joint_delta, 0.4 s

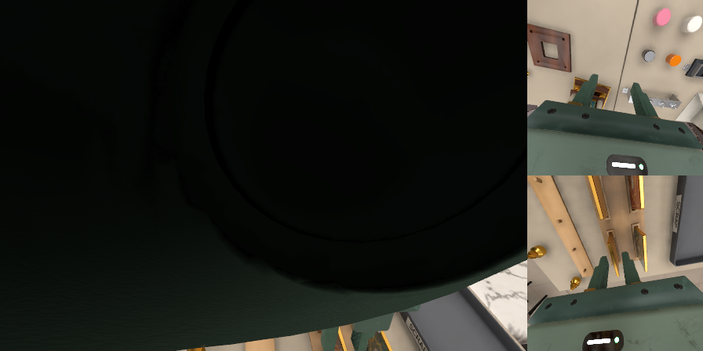R joints 82 42 -113 95 -122 72 -51, 434 -233 74, 0 0 -100, 100 -1 0, 25. L joints 64 71 -69 101 112 -103 57, 419 418 201, 0 0 -100, 7 100 0, 59. Torso joints 456. Base. Camera 325 -437 386, 7 89 -44, 100 -7 2

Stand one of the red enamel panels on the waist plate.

R485492500483497487502500 B500500500
